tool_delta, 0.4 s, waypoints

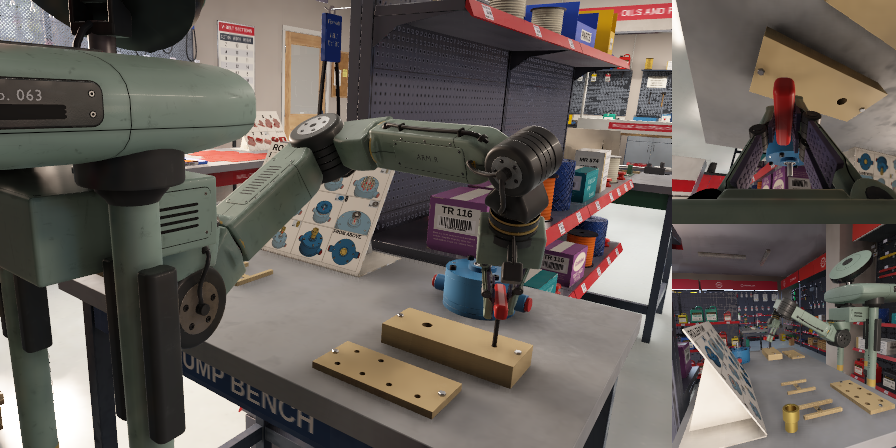R 255 291 736, 11 90 41, -97 0 24, 17. Base. Camera 399, 1 24 97, 100 -3 0

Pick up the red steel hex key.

R490500485500504500484
